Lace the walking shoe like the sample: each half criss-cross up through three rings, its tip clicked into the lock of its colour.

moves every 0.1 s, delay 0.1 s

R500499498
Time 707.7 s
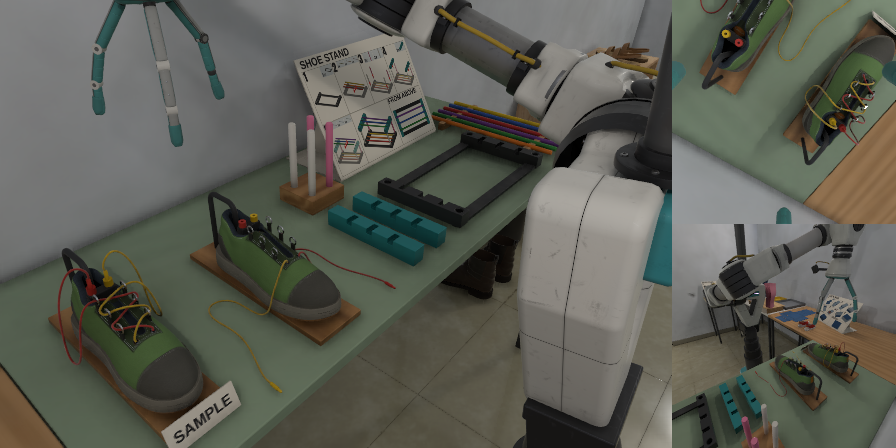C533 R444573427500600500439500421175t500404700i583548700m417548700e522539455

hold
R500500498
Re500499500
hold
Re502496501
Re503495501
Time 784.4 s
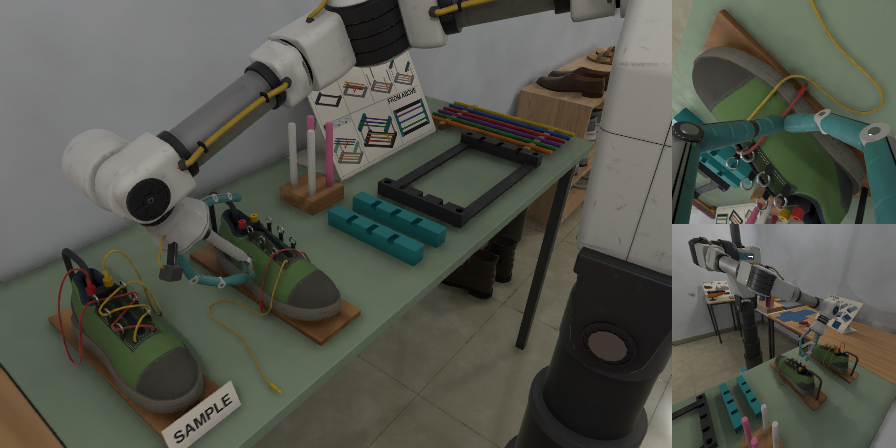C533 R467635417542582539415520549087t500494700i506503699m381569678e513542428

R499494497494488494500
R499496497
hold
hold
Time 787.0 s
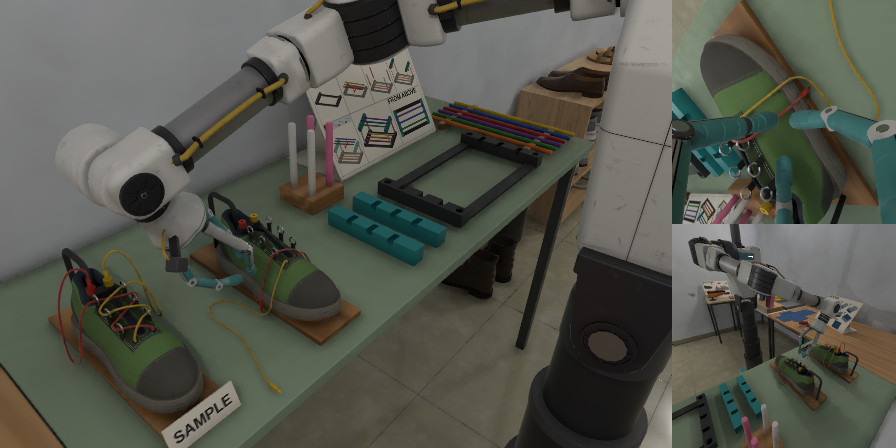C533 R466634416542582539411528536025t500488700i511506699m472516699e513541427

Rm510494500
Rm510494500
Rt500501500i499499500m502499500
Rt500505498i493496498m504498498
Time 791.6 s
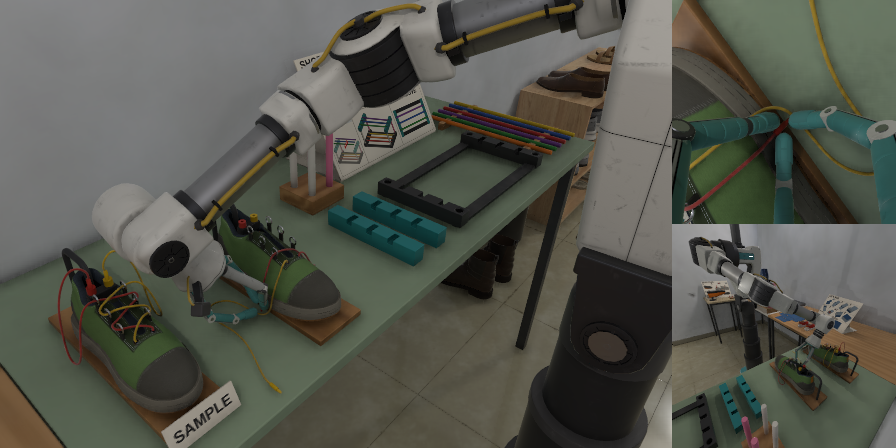C533 R470655420542582540411528536010t500489699i510506699m490506699e516553423

hold
hold
R501499500t500504500m503499500
Rt500504501
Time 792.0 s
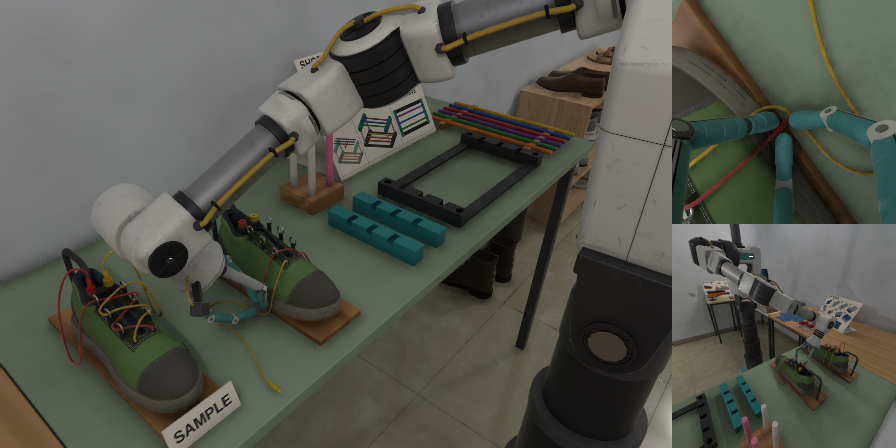C533 R469655420542582540411528536011t500488699i510506699m490506699e515554423

hold
Rt500502500
Rt500500499
hold
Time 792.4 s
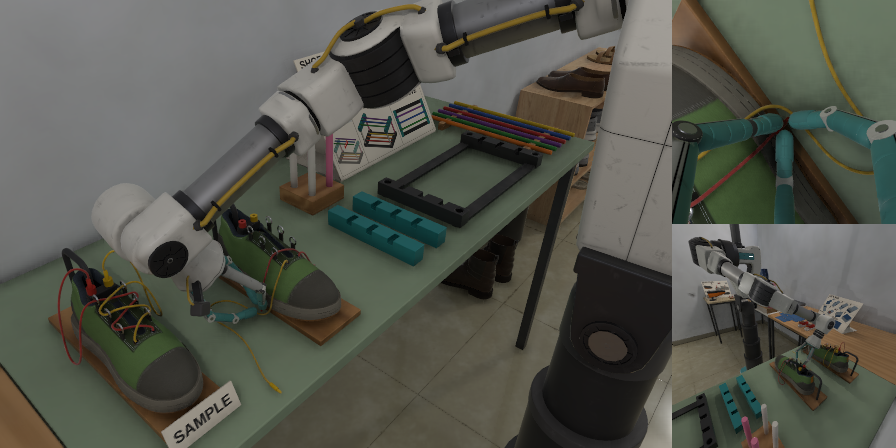C533 R469655421542582540411528536006t500492700i510506699m493505699e515554423

hold
hold
hold
R501499500
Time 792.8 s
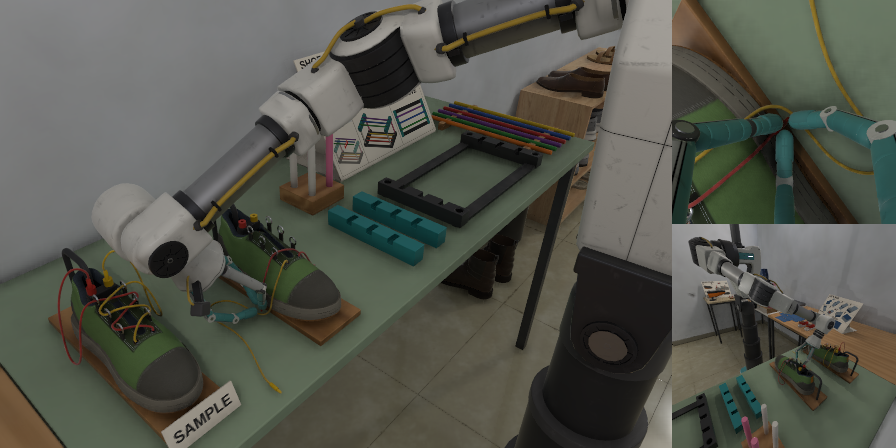C533 R469655421542582540411528536006t500492699i510506699m493505699e515554423

hold
R502499501
R502499501
Rt500499501
Rt500498501m500499500
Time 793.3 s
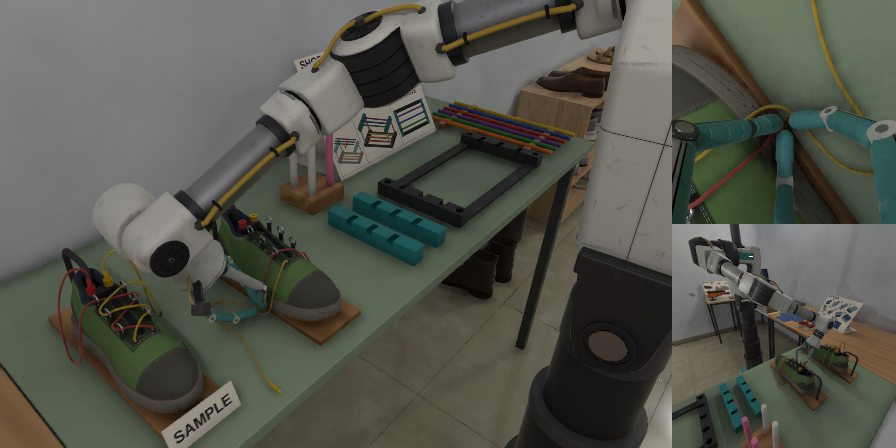C533 R470655421542582540411528536006t500492699i510506699m493505699e516554423

Rt500497502m499498500
Rt500496502m499499500
hold
Rt500495501
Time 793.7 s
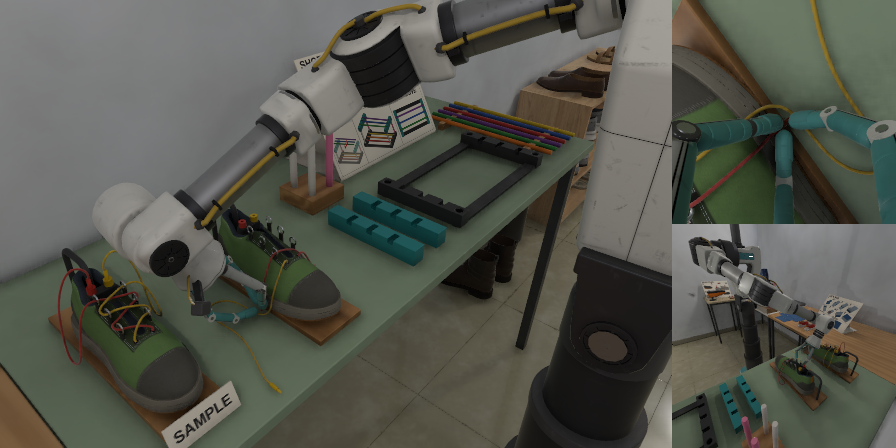C533 R469655421542582540411528536006t500492700i510506699m492504699e516553423

Rt500504499m505497498
Rt500508497
Rt500510497m505497498
Rt500510496m506495498
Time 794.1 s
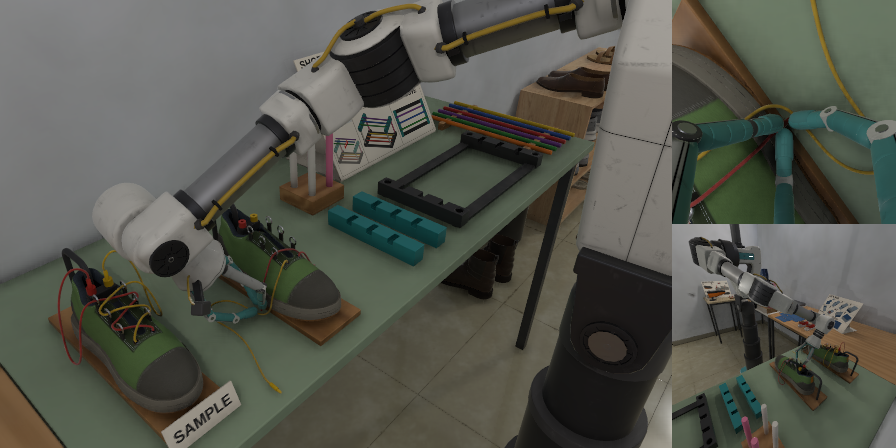C533 R469655421542582540411528536004t500493700i510506699m494504699e516554424

Rm506493497
Rt500506498m506491497
Rt500504499m505489497
Rt500503499m505488496
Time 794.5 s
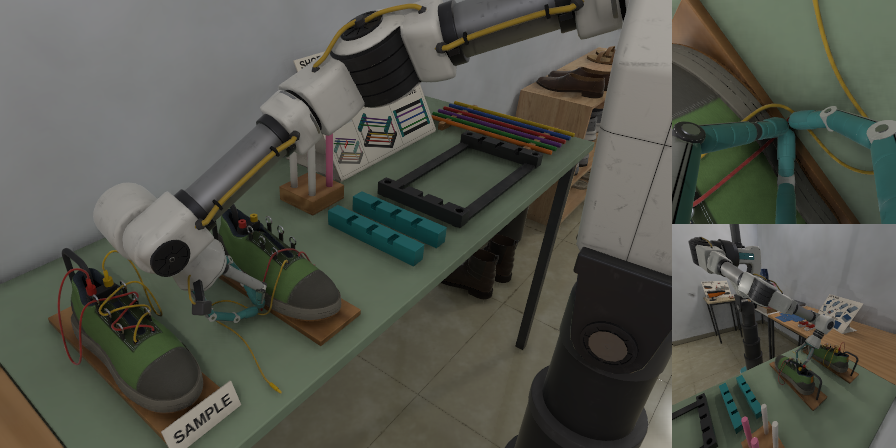C533 R470655421542582540411528536001t500498698i510506699m495505699e516554424

Rt500502500
hold
hold
R501499499
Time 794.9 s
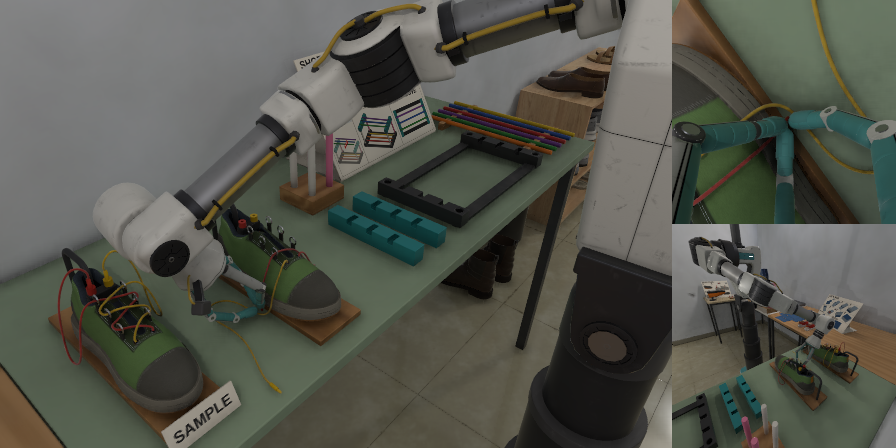C533 R469655421542582540411528536002t500496699i510506699m495504699e516554424

R500498498
R499497497
R498495496
R496492495
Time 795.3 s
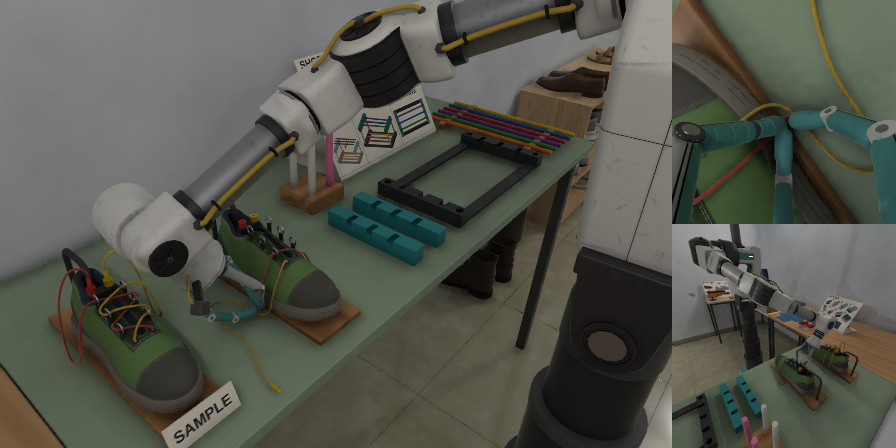C533 R469655421542582540411528536002t500496699i510506699m495503699e515554423

R495489494
R495487493
R495487493
hold
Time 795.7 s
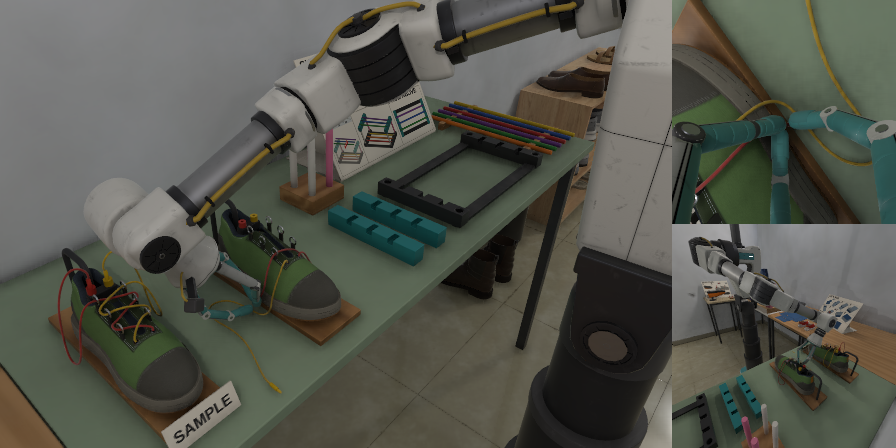C533 R468652420542582540411528536003t500495700i510506699m493500698e515552422

R498495497
hold
hold
hold
